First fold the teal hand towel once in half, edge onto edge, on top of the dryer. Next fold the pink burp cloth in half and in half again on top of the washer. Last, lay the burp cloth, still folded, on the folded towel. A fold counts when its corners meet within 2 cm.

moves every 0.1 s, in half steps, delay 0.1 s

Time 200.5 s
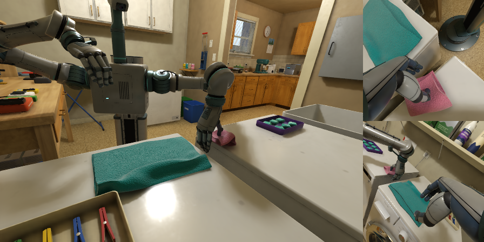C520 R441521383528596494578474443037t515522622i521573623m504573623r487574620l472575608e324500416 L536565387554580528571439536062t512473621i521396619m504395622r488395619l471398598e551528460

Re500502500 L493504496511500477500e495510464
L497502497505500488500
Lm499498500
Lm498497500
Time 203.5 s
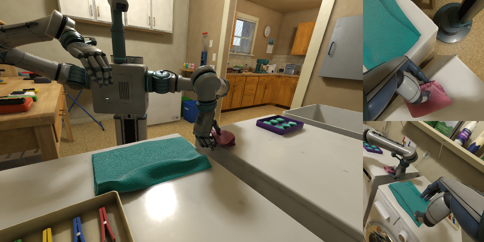C520 R441521383528596494578474443037t515522622i521573623m504573623r487574620l472575608e324500416 L536566387565568534560427532022t510477623i521450618m503430624r487434620l472419606e550531453

Lm501512497
Lm500512497
Lm500511496
Lm500509497
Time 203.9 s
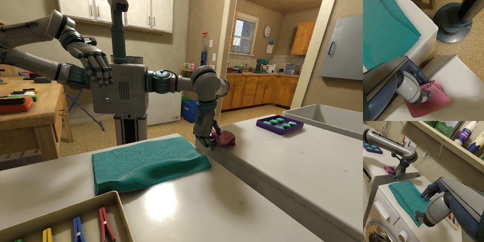C520 R441521383528596494578474443037t515522622i521573623m504573623r487574620l472575608e324500416 L536566387565568534560427532016t510477623i521450618m504444621r487434620l472419606e550531453

hold
hold
hold
L502498501495500512500
L504494501491500523500
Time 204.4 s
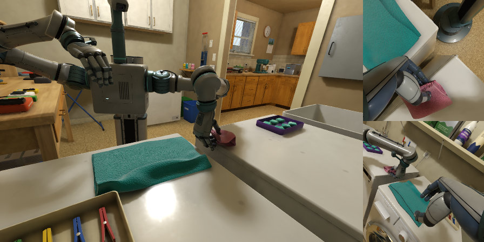C520 R441521383528596494578474443037t515522622i521573623m504573623r487574620l472575608e324500416 L536566387565568534560426532014t511479623i521451618m504448620r487434619l472419606e550531453

L507492504488500526500
L507492504486500526500m501504498
L507494504486500528500
L508494506488500528500
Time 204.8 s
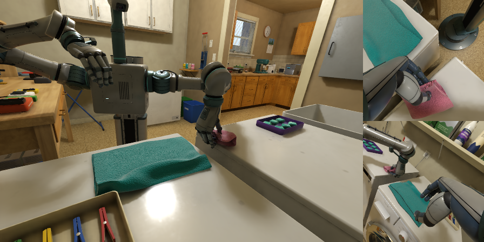C520 R441521383528596494578474443037t515522622i521573623m504573623r487574620l472575608e324500416 L536565387553581527572441537014t511479623i521451618m504448620r487434619l472419606e551528460

L510494506488500526500
L512494507486498526500
L517496510486498528500
L522496513488500528500
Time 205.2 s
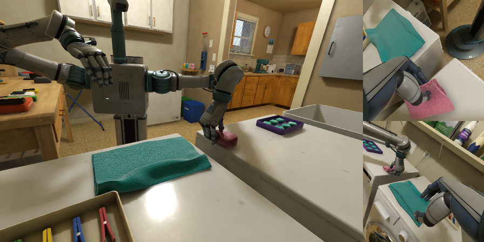C520 R441521383528596494578474443037t515522622i521573623m504573623r487574620l472575608e324500416 L537563388536591519581459542014t511478623i521451618m505448620r487434619l472419606e551525469

L524498513490500525500
L524500515489500523500
L526500514491500521500
L526500512492500516500
